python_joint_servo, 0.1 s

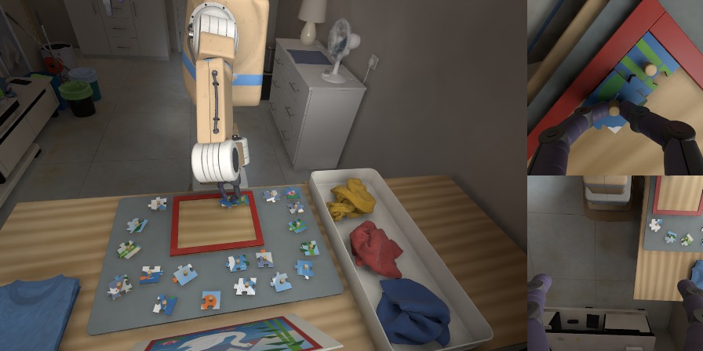R joints 164 -20 -132 72 7 83 147, 279 54 616, 0 0 -100, 0 100 0, 126, tips 0 -74 146, 0 74 147. L joints 9 56 -116 122 31 -64 32, -16 289 50, 0 0 -100, -71 71 0, 6, tips 0 11 145, 0 -12 146. Torso joints 669. Base. Camera 59 970 805, -21 -71 -68, -98 19 10
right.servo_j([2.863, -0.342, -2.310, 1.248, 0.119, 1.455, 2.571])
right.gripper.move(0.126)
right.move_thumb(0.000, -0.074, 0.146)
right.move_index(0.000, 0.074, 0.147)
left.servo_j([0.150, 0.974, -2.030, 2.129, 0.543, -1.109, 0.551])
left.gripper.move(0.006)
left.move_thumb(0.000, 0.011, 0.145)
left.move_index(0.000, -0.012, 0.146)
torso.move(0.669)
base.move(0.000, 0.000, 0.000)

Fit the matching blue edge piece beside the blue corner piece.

left.servo_j([0.148, 0.968, -2.023, 2.115, 0.523, -1.104, 0.570])
left.gripper.move(0.000)
left.move_thumb(0.000, 0.003, 0.143)
left.move_index(0.000, 0.001, 0.141)
